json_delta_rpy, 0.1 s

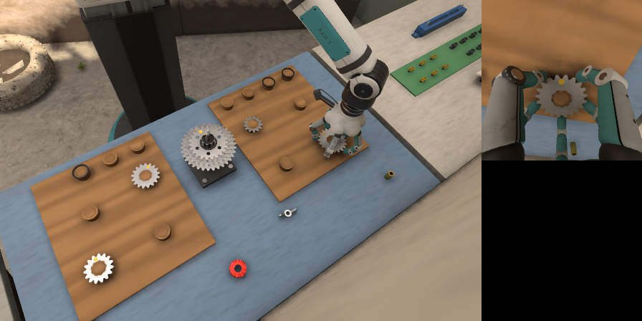R 594 471 24, 0 0 -100, 47 88 0, 82, tips 0 -50 146, 47 -15 147, 28 39 146, -29 40 146, -46 -15 146. Base. Camera 942 21 770, -43 20 -88, 33 94 5

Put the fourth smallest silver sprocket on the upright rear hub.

{"arm": {"position": {"x": 0.3, "y": 0.0, "z": 6.3}, "grip": 0.42}}
